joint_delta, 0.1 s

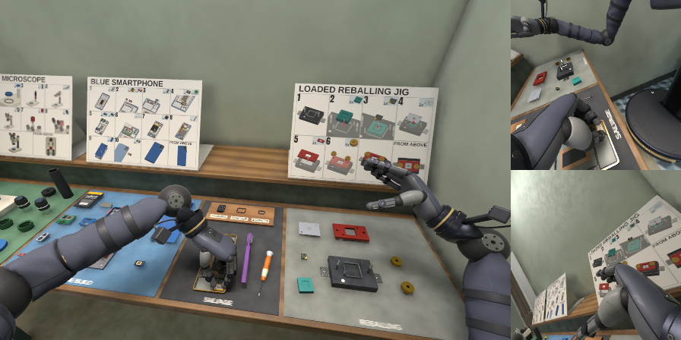R joints 22 20 10 97 99 -55 9, 589 -198 1008, 13 99 -6, 90 -10 42, 96, tips 15 -12 123, 21 106 124, 4 106 125, -13 107 122, -28 104 102. L joints 52 46 -57 101 103 -80 -37, 420 138 804, -32 -1 -95, -3 100 0, 3, tips 15 -34 125, 16 -59 125, 6 -44 74, -10 -40 66, -22 -39 60. Torso joints 594. Base. Camera 138 12 1324, 82 11 -56, 14 -99 0

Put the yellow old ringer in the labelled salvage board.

R500500500499500500500500 L498500499500498502499501t500500500i500499500m500500500r500500500l500500500 B500500500
